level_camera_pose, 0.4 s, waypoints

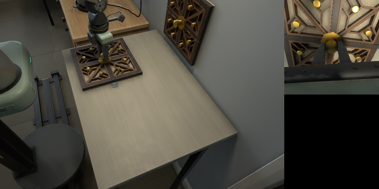R -139 535 622, 0 100 0, 57 0 -82, 26. Camera 1403, 3 79 62, 100 -4 0
R465634406500600500557500418026

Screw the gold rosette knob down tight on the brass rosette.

R465634406500600500476500403000
